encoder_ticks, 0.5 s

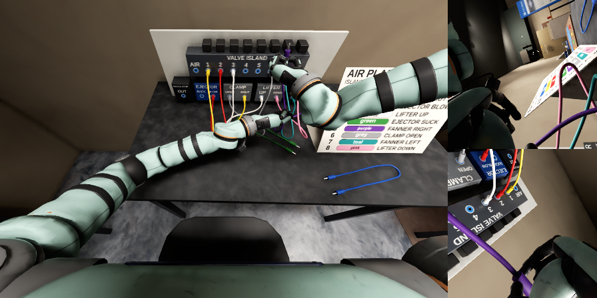R joints 122 67 -132 129 -7 -81 70, 557 -170 310, 95 -26 17, 26 97 0, 4, tips 15 27 90, 15 48 92, 6 38 53. L joints 52 16 -57 95 -9 -10 7, 484 -184 165, 78 -57 -26, 37 76 -53, 22, tips 13 -15 91, 13 -64 92, 6 -37 62. Torso joints 261. Base. Head 0 52. Camera 122 -2 523, 53 0 -85, 0 -100 0
3434,2807,551,3518,1971,1131,2843,4,15,27,90,15,48,92,6,38,53,2644,2234,1397,3130,1943,1930,2130,22,13,-15,91,13,-64,92,6,-37,62,261,0,0,2048,2049,2640

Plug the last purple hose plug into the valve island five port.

3434,2807,551,3518,1970,1131,2843,0,16,34,87,16,42,88,6,38,53,2647,2216,1396,3113,1939,1930,2127,23,13,-15,91,13,-64,91,6,-36,61,261,0,0,2048,2049,2640
